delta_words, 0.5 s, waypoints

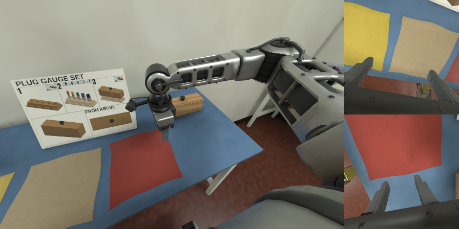R -35 340 269, 0 100 -2, -36 2 93, 50. L -514 253 94, 3 100 2, 93 -4 37, 110. Base. Head -20 43. Camera 1332, 0 68 73, 100 0 0

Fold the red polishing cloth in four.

R right 0 L left 2 down 35 near 24 tipaway 3 tipright 6 E501499
